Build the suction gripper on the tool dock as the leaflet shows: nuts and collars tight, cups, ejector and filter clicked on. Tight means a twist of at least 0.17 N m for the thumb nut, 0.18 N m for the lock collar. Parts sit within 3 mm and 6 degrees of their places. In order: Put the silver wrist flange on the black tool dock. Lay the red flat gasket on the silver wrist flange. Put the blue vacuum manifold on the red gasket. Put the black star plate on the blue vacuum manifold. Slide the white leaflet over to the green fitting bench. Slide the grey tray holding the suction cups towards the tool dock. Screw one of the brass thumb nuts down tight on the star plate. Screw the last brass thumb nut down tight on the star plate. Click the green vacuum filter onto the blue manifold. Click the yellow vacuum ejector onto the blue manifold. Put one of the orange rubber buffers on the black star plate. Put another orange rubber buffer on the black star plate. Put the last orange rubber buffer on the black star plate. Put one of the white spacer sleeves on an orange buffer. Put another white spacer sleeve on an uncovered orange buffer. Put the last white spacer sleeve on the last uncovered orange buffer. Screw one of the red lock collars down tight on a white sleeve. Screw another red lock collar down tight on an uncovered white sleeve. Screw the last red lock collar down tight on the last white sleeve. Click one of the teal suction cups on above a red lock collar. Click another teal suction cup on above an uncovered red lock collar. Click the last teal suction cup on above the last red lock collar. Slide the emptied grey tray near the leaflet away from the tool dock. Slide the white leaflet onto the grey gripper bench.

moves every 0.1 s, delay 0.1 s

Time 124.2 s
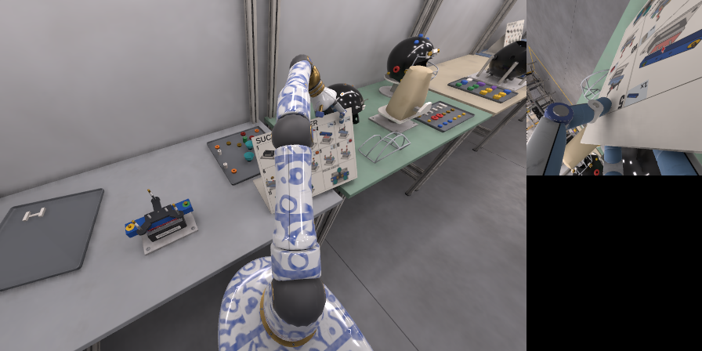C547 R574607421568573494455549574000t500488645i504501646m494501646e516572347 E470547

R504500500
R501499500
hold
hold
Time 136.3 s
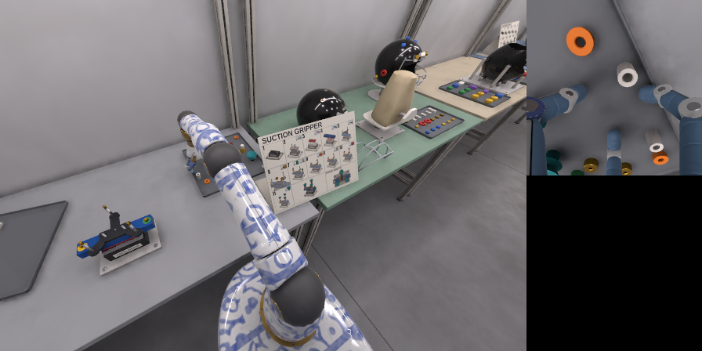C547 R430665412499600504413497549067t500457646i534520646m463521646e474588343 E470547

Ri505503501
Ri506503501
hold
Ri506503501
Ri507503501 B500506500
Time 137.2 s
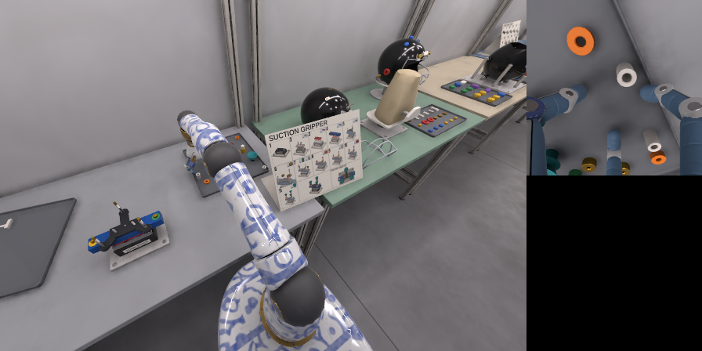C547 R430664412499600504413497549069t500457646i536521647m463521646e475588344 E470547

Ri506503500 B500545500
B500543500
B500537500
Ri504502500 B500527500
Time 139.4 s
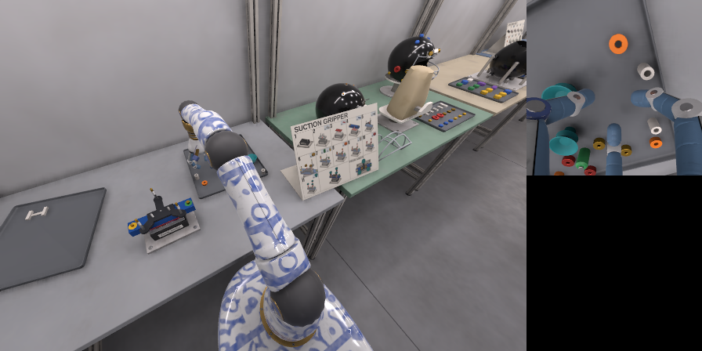C547 R439653407499600503408498539051t500465646i528516646m471516646e480574338 E470547

R531498486499488499500i497498501
R532499487499489499500t500504500i496498500m504498500
R531499486499489499500t500505500i496498500m504498500
R531500487499489499500t500505500i496498500m504498500
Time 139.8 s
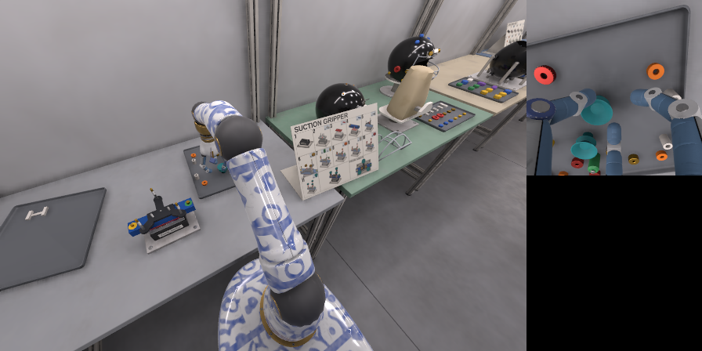C547 R451652402500600503403499524044t500469647i525514647m474515646e487565334 E470547

R531502489499489499500t500505500
R529506490499490499500t500506498i492495497m508495497
R527511491499491499500t500502500i499500500m501499500
R519520494499494500500
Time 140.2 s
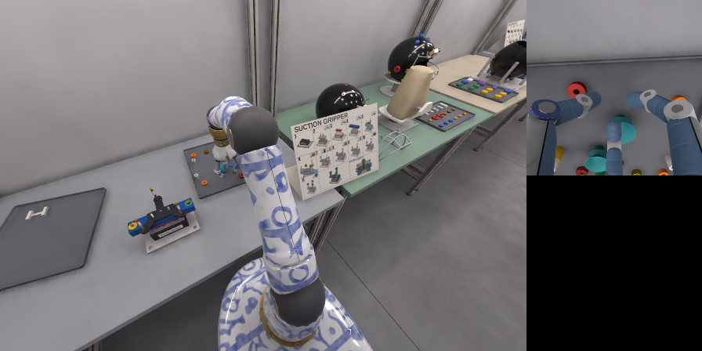C547 R464654397500600502400500508031t500475646i520511645m480512645e494558330 E470547

R510526497499497500500
R504523498i502501501
R501515499
R500507500i501500500
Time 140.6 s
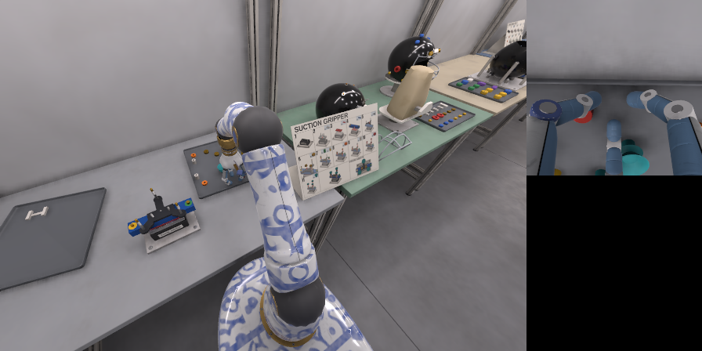C547 R468664396500600501400500504034t500475647i522513647m478512646e496559332 E470547

hold
hold
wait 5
R500500498
R501500497
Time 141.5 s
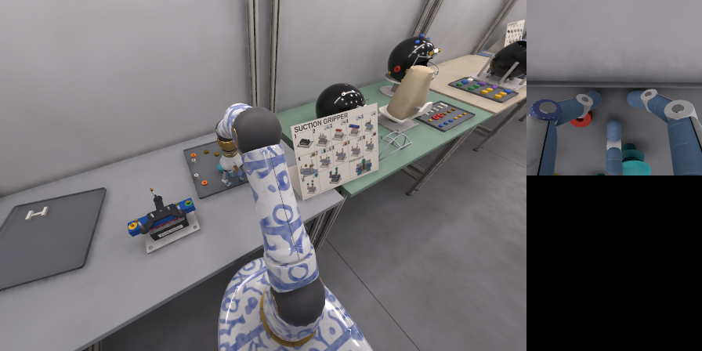C547 R468665396500600501400500504035t500475647i522513647m478512646e496560332 E470547

R503500496
R504500496
R504500495500499500500
R504500494
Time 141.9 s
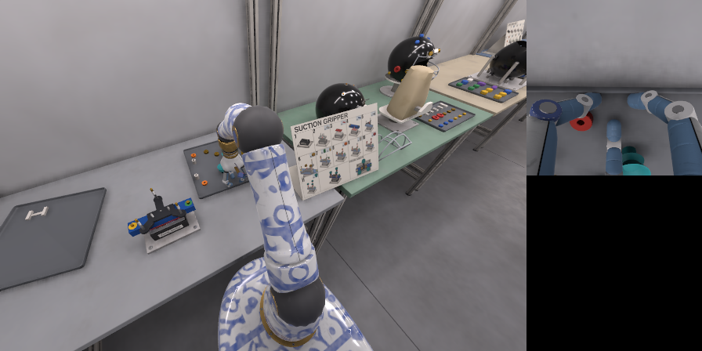C547 R469665394500600501400500504034t500475647i521514646m478512646e497559331 E470547

R505501492t500499500
R506501490
R507500488i503498501
R508500487500499500500
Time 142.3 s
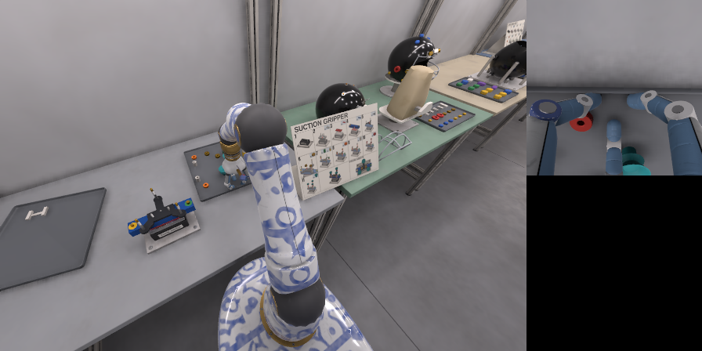C547 R471665391500600501400500503034t500475646i521514646m478512646e498557329 E470547

R509500486
R511500485
R513500483500499499500
R514500481i503499500
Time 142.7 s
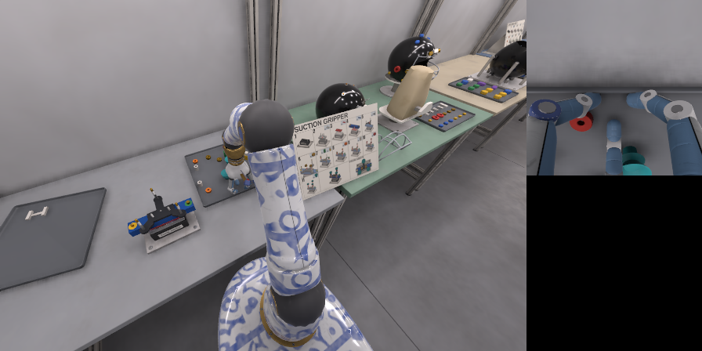C547 R476665384500600501400500502034t500474646i521513647m478512646e500553325 E470547

R513500481500499500500
R512500481i504499500
R512499481500498500500i504499501
R513499481
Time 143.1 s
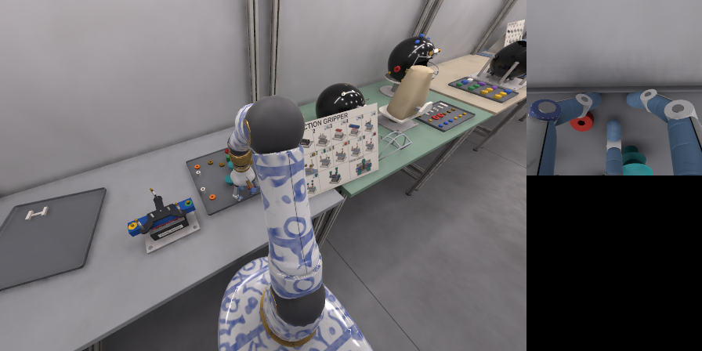C547 R481665376500600502400500501035t500474646i522512646m478512646e503549319 E470547

R513499480i503500501
R513500479499499500500
R513500480
R513500482
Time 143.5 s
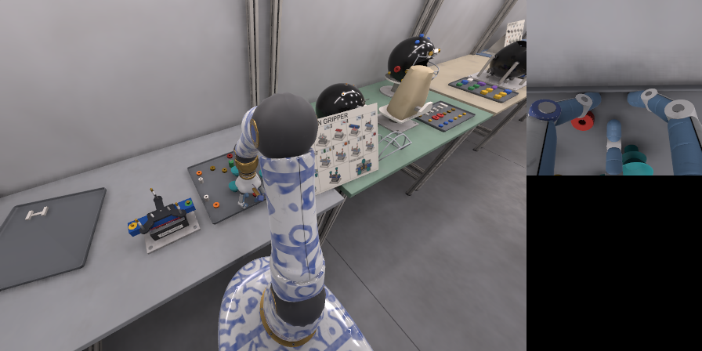C547 R487665368500600502400500499035t500474646i523513647m478512646e506545313 E470547

R512501482
R512501481
R511500483i502499500
R510499485
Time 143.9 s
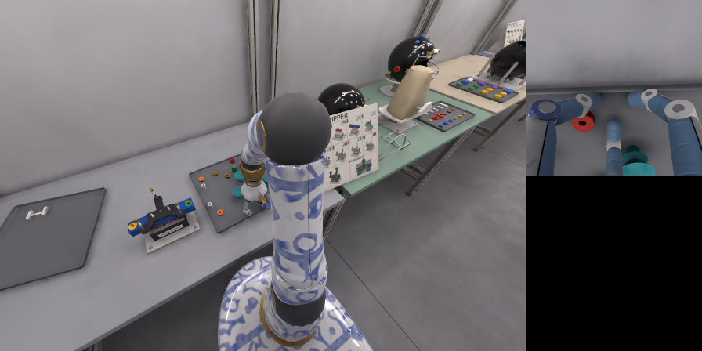C547 R492665360500600502400500499035t500474646i523513647m478512646e509542307 E470547

R509499488
R508500490
R507500492i501500500
R505500493
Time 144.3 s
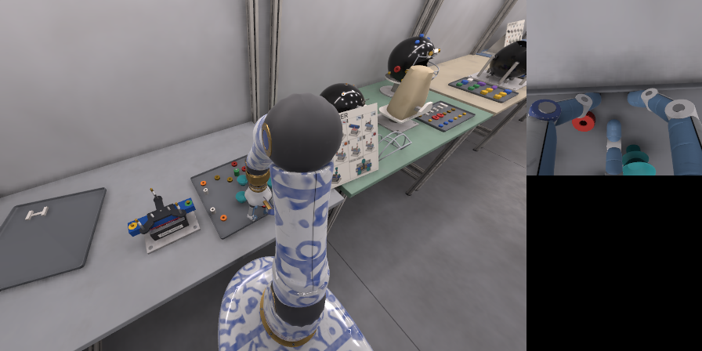C547 R496665355500600502400500499035t500474646i523513647m478512646e511540303 E470547

R504500494
R503500496i500500501
hold
hold
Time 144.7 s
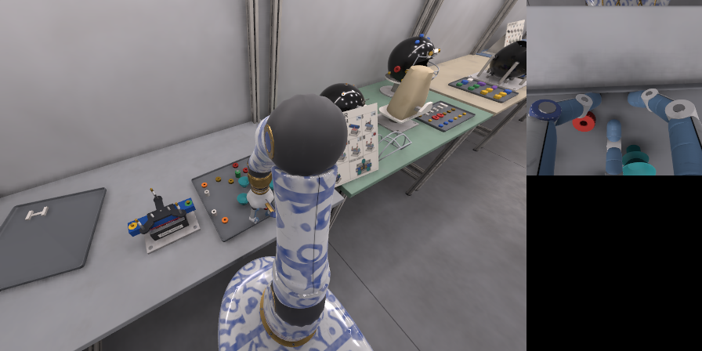C547 R497665353500600501400500499035t500475646i523513647m478512646e511540301 E470547

hold
R499490501500498499500
R497479503500496500500i500499500
R490472508500492500500i499500499
R482472514500488500500
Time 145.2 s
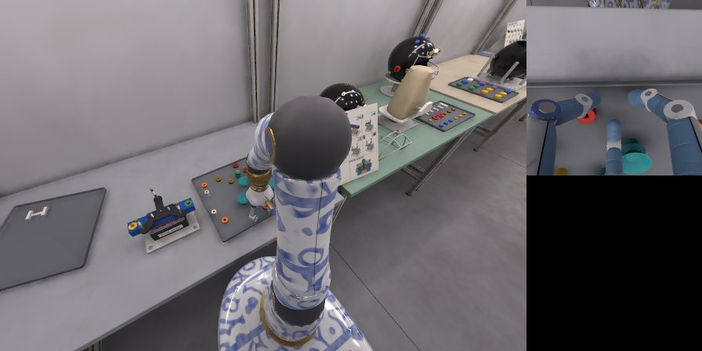C547 R497660353500600501400500496035t500474646i523513647m478512646e512539298 E470547

R476482519500485500500
R474491521500483500500
R475497520500483500500
R476499519500483500500
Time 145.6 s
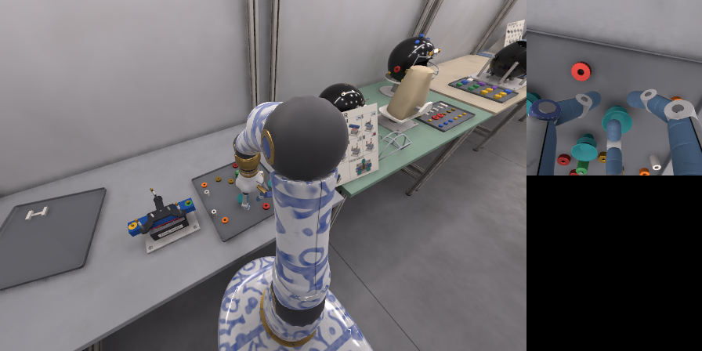C547 R487652361500600502403501475035t500474646i522513646m478512646e510539300 E470547

R476500518500483501500
R477501518500483501500
R477500519501483501500
R477500520501482500500
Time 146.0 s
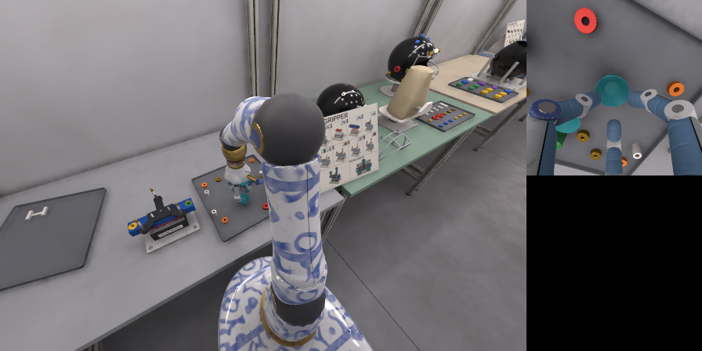C547 R477652369500600501413500451035t500474646i522513646m478512646e507543309 E470547

R478499520501482500500
R479499521500483501500
R479499522500483501500
R478501523501483500500
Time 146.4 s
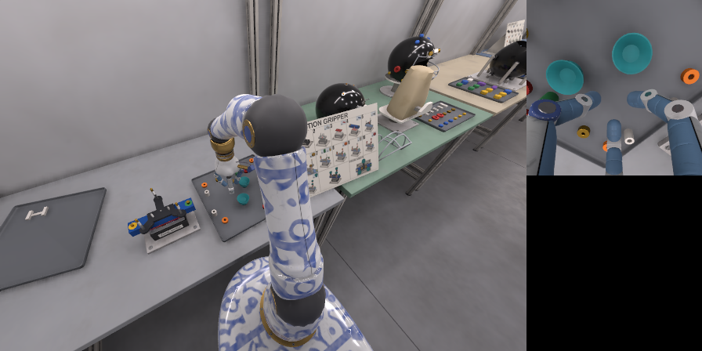C547 R467651378499600501430500429035t500474646i522513646m478512646e503548318 E470547

R477503525501483500500
R476505528501483501500
R477512530501483501500
R479518528501485500500
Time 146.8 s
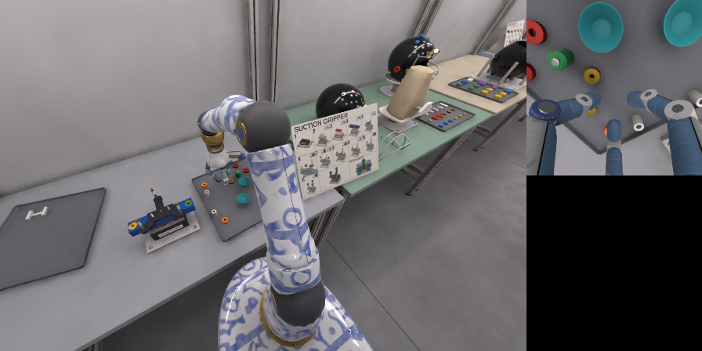C547 R456653389499600500450500413035t500474646i522513646m478512646e499555328 E470547

R484516521500489500500
R490511514501493501500
R496505507501497501500
hold
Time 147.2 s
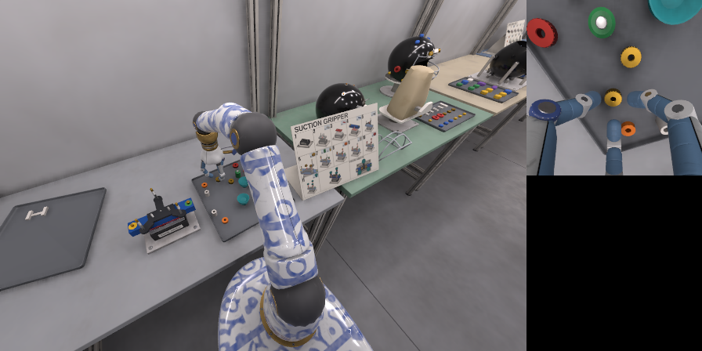C547 R449659399499600500466500406035t500474646i522513646m478512646e494566337 E470547

hold
hold
R501503499
R500507498
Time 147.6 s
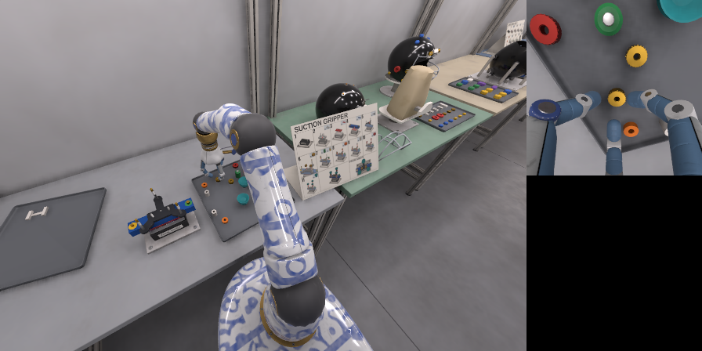C547 R449659399499600500467500406035t500474646i522513646m478512646e494566338 E470547

R500510498
R500510499
R500508499
R500506500
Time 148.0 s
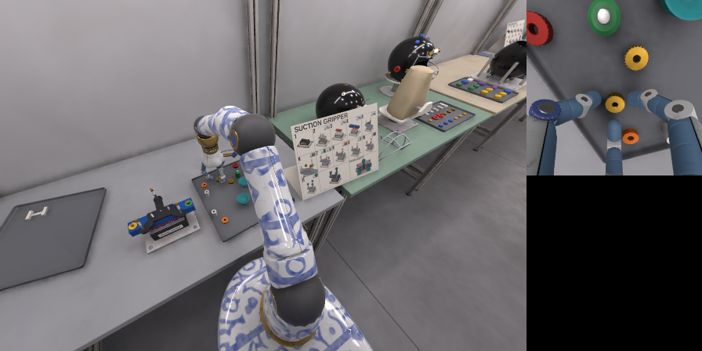C547 R449663399499600500467500406035t500474646i522513646m478512646e494567338 E470547

R500503500
hold
hold
Rt500503500i498499500m502499500
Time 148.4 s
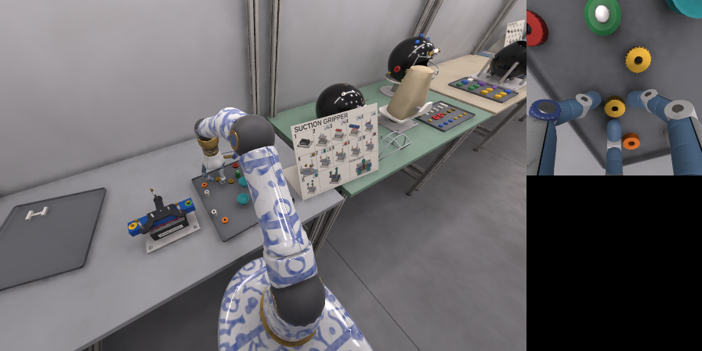C547 R449665399499600500467500406035t500474646i522513646m478512646e493567339 E470547

Rt500505500i496498500m504498500
hold
Rt500505500i496498500m504498500
Rt500505500i496498500m504498500
Rt500505500i496498500m504498500
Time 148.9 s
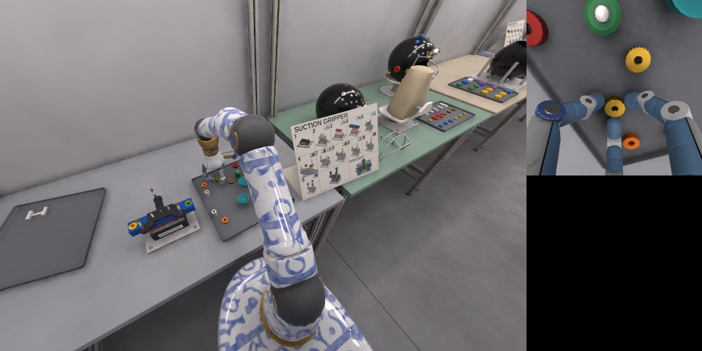C547 R449665399499600500467500406026t500479646i518511646m482510646e493567339 E470547

Rt500505500i496497500m504498500
Rt500499500i501500500m504498500
Rt500503498i496497498m503498498
Rt500508496i490494495m508495495
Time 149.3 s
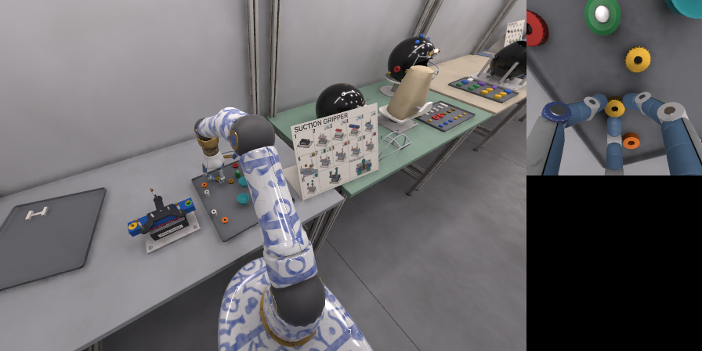C547 R449665399499600500467500406021t500482647i517510647m485509647e493567339 E470547

Rt500511495i487492493m510494494
Rt500508497i490494495m508495496
hold
hold
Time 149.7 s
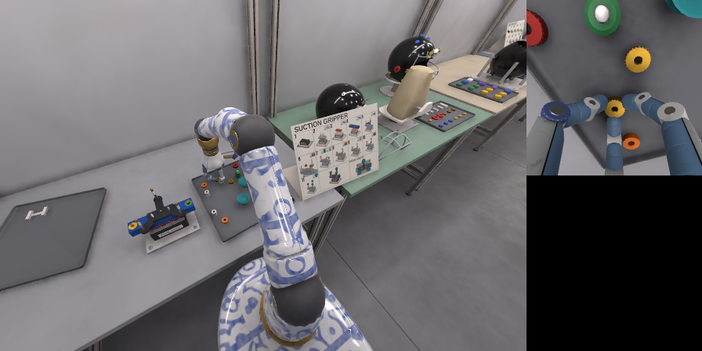C547 R449665399499600500467500406018t500483646i516510646m486508646e493567339 E470547

hold
hold
R500490499
R499478498500499500500
R497469495500497500500
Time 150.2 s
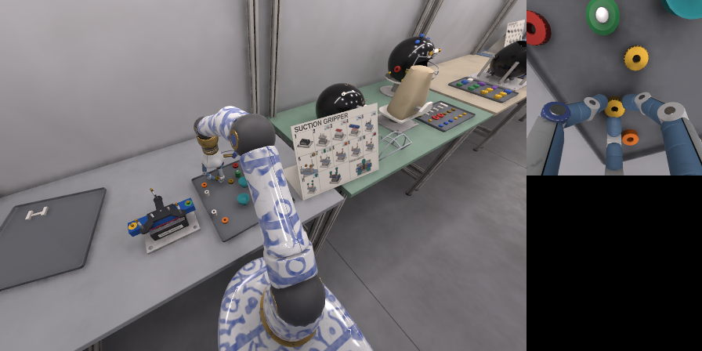C547 R449660398498600501467500406018t500483647i516510646m486508646e494566337 E470547

R495465492500496500500
R492464488500495500500t500508496i490493495
R490464486500493500500t500510496i489492494m510495495
R487466484500492500500t500511495i487491493m511494494
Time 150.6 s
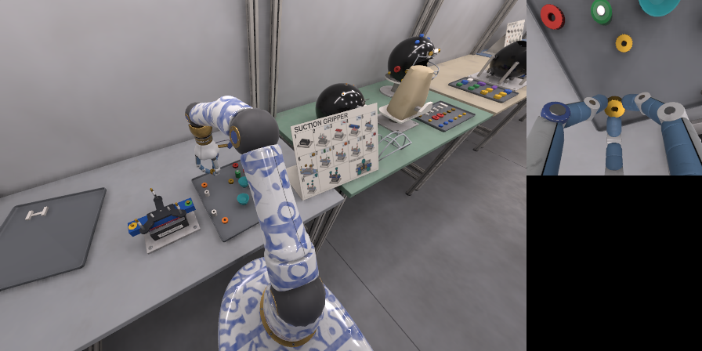C547 R445645393498600501475501403018t500483646i516510646m486508646e495559331 E470547

R485469481499492500500m512493494
R483473477499493499500
R481476475500493499500t500510496i488491494m510494495
R480479474500492500500t500507497i491493495m507496497
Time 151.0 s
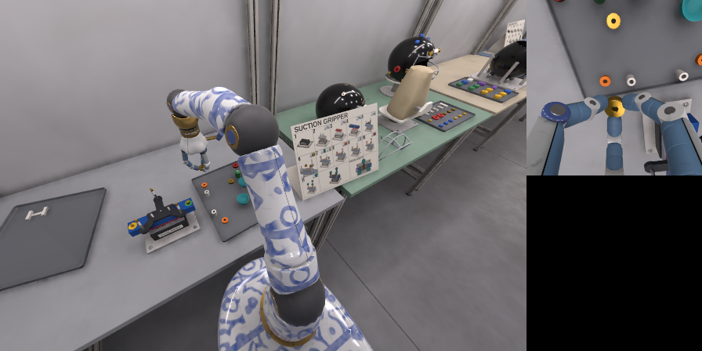C547 R438633384499600501486501401018t500483646i516509646m486508646e494555325 E470547

R481482473499492500500
R480484471499492500500
R479486469500492500500m507495496
R478490468500491500500
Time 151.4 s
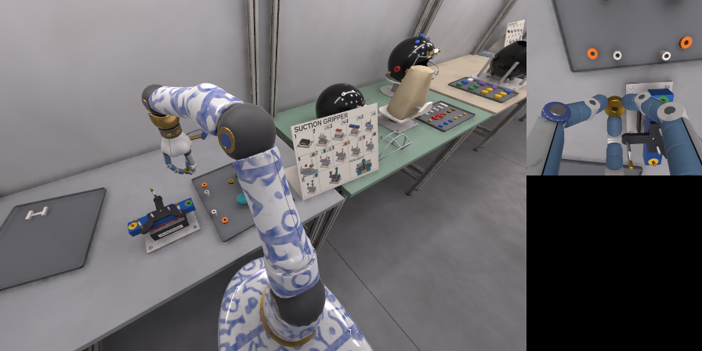C547 R430626373499600500497500400018t500483647i516509647m486508646e492552321 E470547

R479494467499490500500
R480498468499489500500
R480499467500488500500
R481499468500488500500
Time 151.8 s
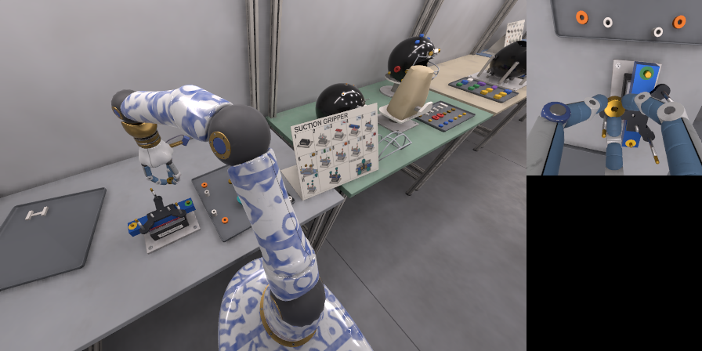C547 R420624357499600500515501401018t500483647i516509646m486508646e489550315 E470547

R481499466499488501500
R481499466499488501500
R481501466500488500500
R485512473500490500500
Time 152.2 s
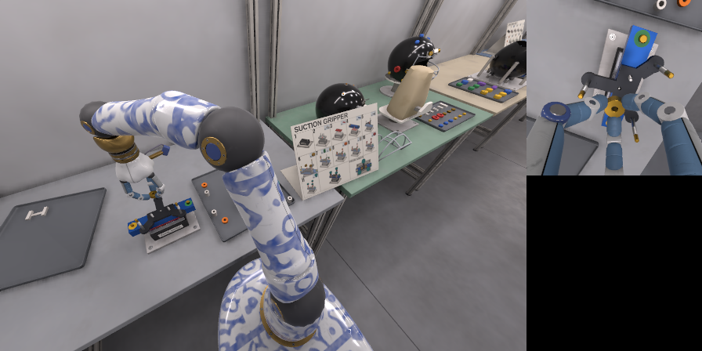C547 R412624344498600500531500405018t500483647i516509646m486508646e487549312 E470547

R492523482499494500500
R497523492499497500500t500509496i490493495
R499517498t500510495i489492494m509495495
R500509500t500511495i487491493m510494495
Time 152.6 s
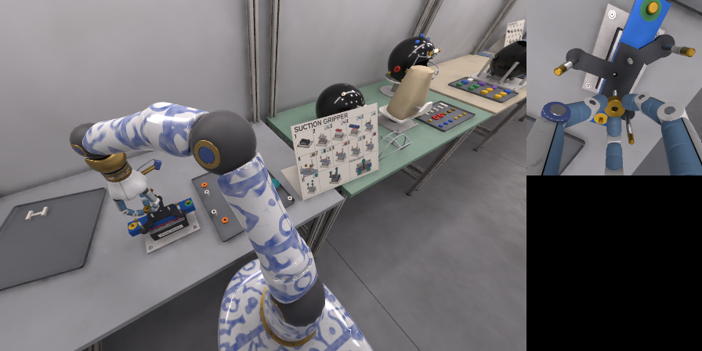C547 R409632337499600499539500408018t500483647i516509646m486508646e485550311 E470547

Rt500508496i491493495m507496496
hold
hold
R501501500m507495497
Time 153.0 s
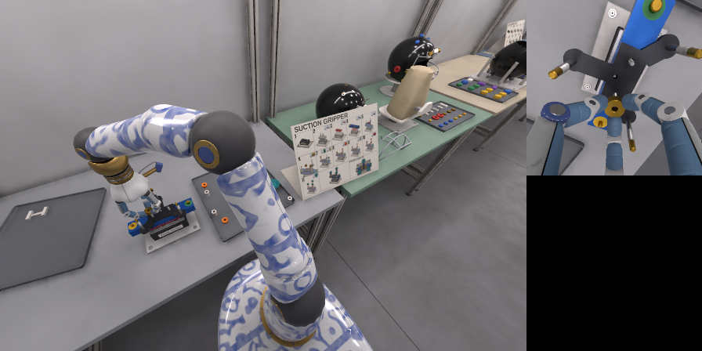C547 R409634337499600499539500408018t500483646i516509646m486508646e484551312 E470547

R501503499
R500504499
R500505500
R500505501
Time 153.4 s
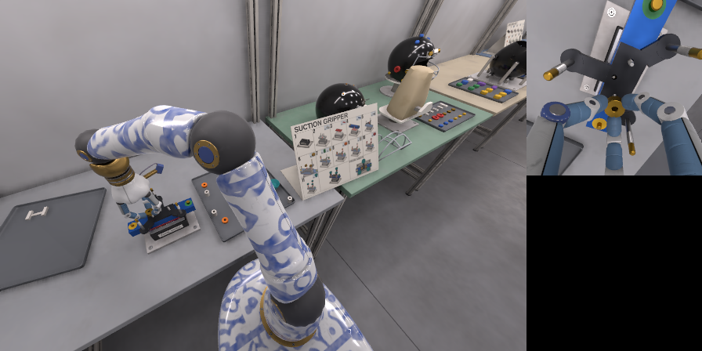C547 R409635337499600499539500408018t500483646i516509646m486508646e484551312 E470547

R500504501
R500503500
R500502500
R500501500
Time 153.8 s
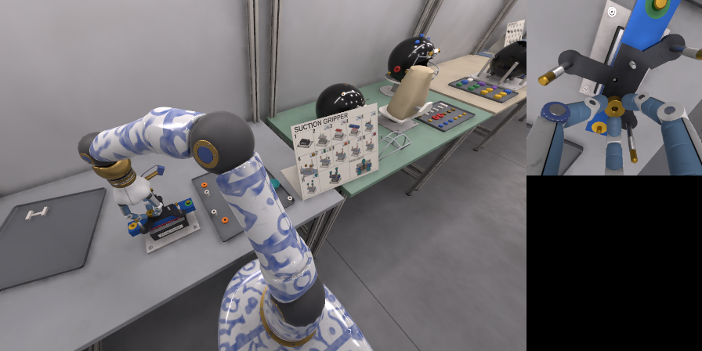C547 R409637337499600499539500408018t500483646i516509646m486508646e484551313 E470547

hold
hold
R500501500
R500503500
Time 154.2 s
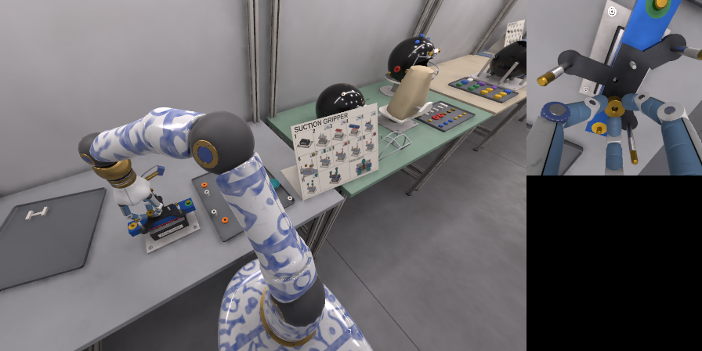C547 R409637337499600499539500408018t500483646i516509646m486508646e484551313 E470547

R500503500
R500503500
R500502500
R500502500
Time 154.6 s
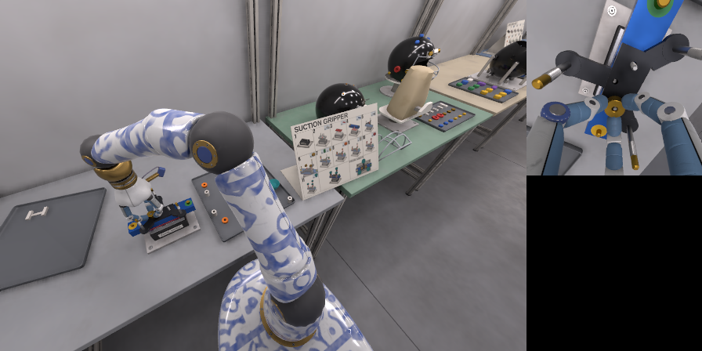C547 R409639337499600499539500408018t500483646i516509646m486508646e483552313 E470547

hold
Ri489493494m508495495
Rt501509496i488492494m510494495
Rt501510496i487491493m511493494
R500501501501502500500t501511495
R500501501501512500500t501511495
R500501501500523500500t501510495
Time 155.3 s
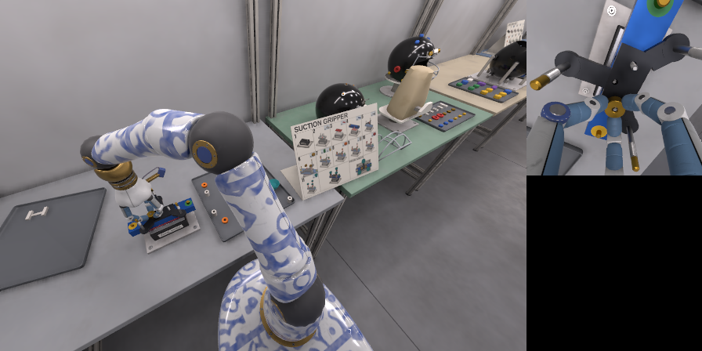C547 R409639337499600500535501406018t500484646i516510646m486508646e483551312 E470547

R500501501500534500500
R500500500500543500500
R500501500500546500500
R500501500500546500500
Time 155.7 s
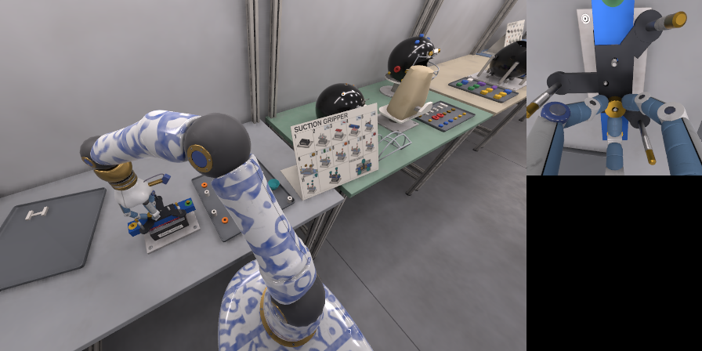C547 R409639337499600501491501400018t500484646i516509646m486509646e482551310 E470547

R500501500500541500500
R500501500500535500500
R500501500500525500500
R500501499500515500500
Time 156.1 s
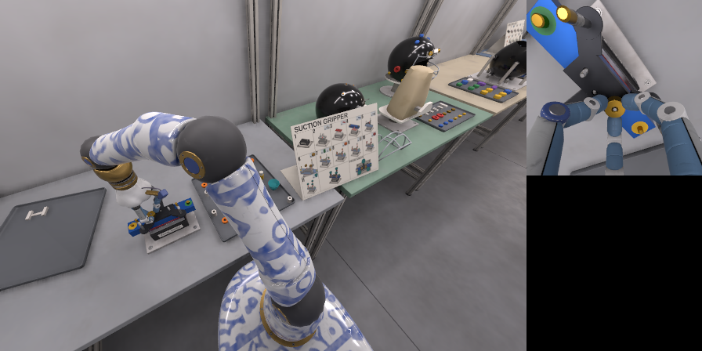C547 R410639337499600501431501428018t500483646i516509646m487508646e481550307 E470547

R500501500500508500500
hold
hold
Rt501508497i489494495m507494496
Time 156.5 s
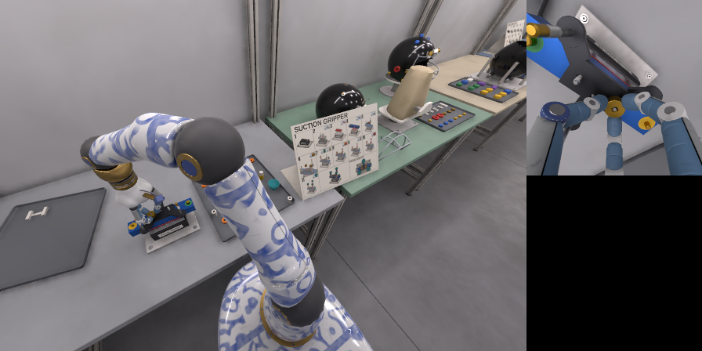C547 R410639337499600502424501435018t500483646i516509646m487508646e480550307 E470547

Rt500503499i496498499m503498499
Rt500499500i501500500m499500500
Rt500499500i501500500m499501500
Rt500498500i502501500m498501500
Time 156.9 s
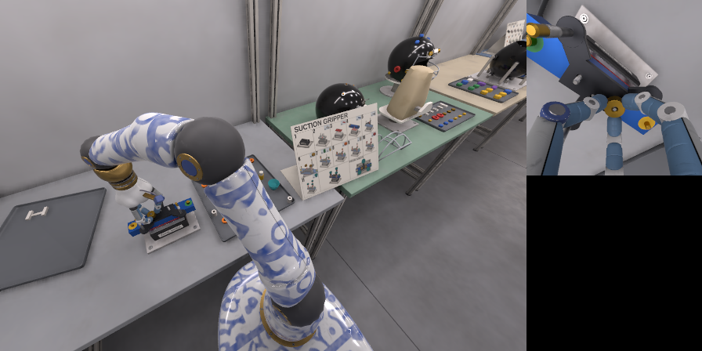C547 R410639337499600502424501435020t500482646i517510647m485509646e480550307 E470547

Rt500498500i502501500m498501500
Rt500497500i503502500m497502500
Ri502501500
Rt500498500m497502500
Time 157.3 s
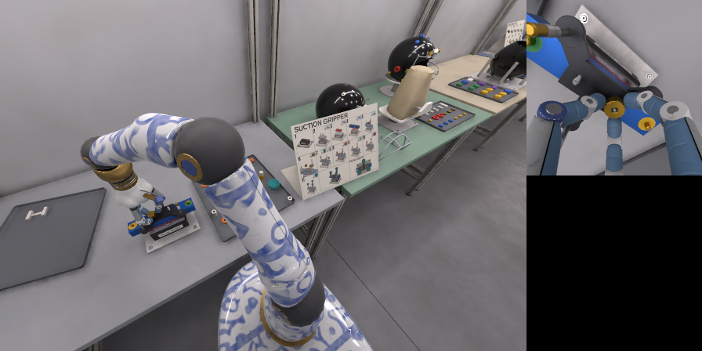C547 R410640337499600502424501435025t500479647i519511647m484510646e480550307 E470547

Rt500498500
R500499500500496500500
R500500500500477500500m499500501
R500500500500456500500e502501504
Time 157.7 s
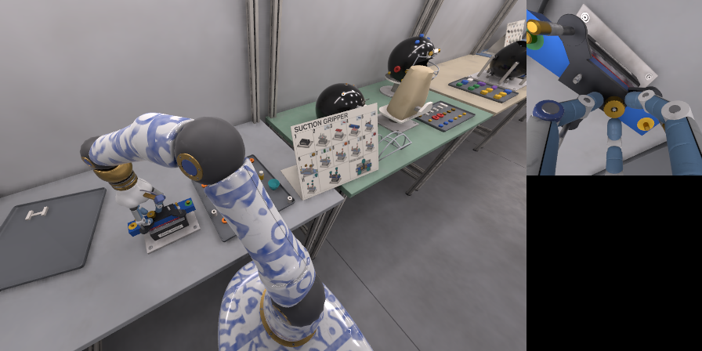C547 R410639337499600501429501430030t500477647i520511647m481511646e481550307 E470547

R500500500500447500500
R500500500500446500500
R500500500500445500500
R500499500500449500500
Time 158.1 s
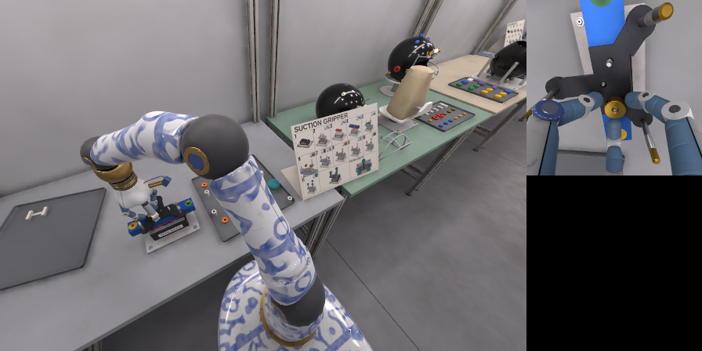C547 R409640337499600501500501400030t500477647i520511647m480511647e482551309 E470547

R500499500500468500500
R501500500
hold
Rt500503500i497499500m503498500
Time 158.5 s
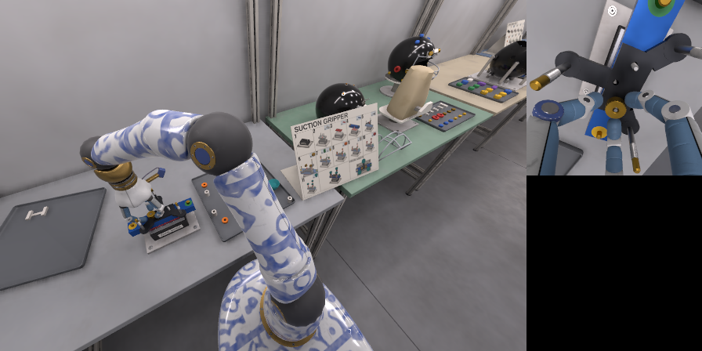C547 R409639337499600500538501407030t500477647i520511647m480511647e483551312 E470547

Rt500505500i495498500m505497500
Rt500505500m505497500
Rt500505500i495497500m505497500
Rt500505500i500500499m505497500
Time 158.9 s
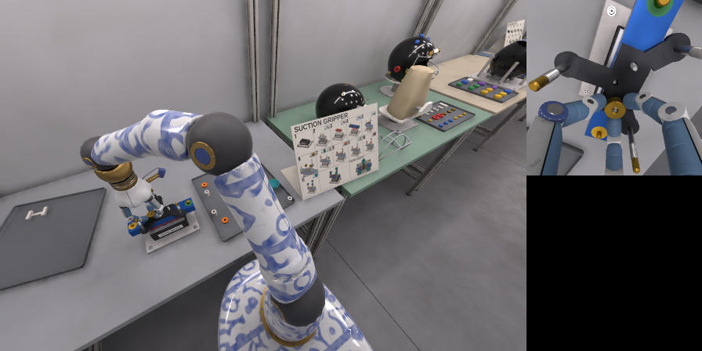C547 R409639337499600500538501407022t500481647i517510647m484509647e483551312 E470547

Rt500501500i498498499m502499499
Rt500504498i492495496m507496496
Rt500507496i487492494m511494493
R500500500500503500500i488493494
R500499500500523500500
R500499500500544500500i489494495m510495495
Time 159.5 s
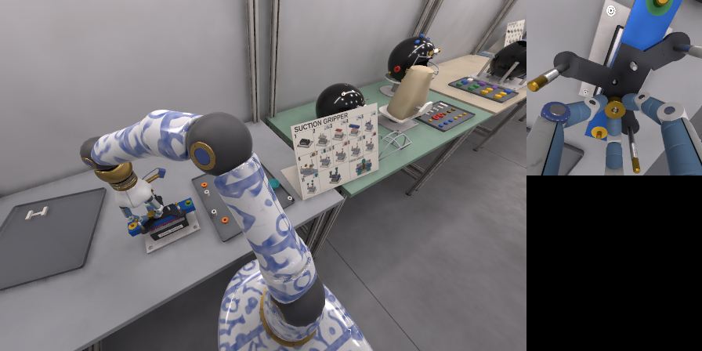C547 R409640337499600500536500407018t500483646i516509647m486508647e483551312 E470547

R500499500500553500500t500508497m510494495
R500499500500555500500t500509496i487493494m511493494
R501499500500554500500t500510495i486493493m512492493
R501499500500551500500t500508496i488494495m510494495
